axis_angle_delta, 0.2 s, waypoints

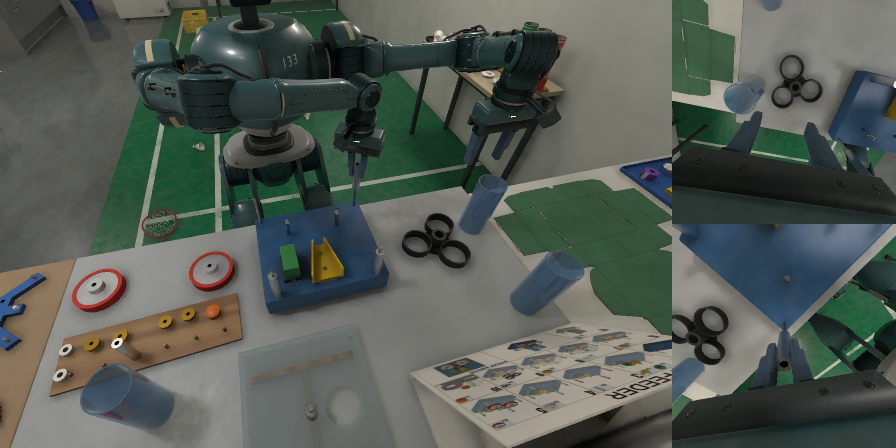R 267 178 191, 0 0 -100, -62 -79 0, 18. L 416 411 292, 0 0 -100, -7 -100 0, 60. Base. Camera 827 -76 693, -62 22 -76, 32 95 1

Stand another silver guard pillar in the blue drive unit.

right position: -0.1 0.1 -1.9; rotation: 0.60 0.27 -0.75 0.3; gripper: 0.0
left position: 0.1 0.0 0.0; rotation: -0.67 0.67 0.31 0.1
base: 0.0 0.0 0.0
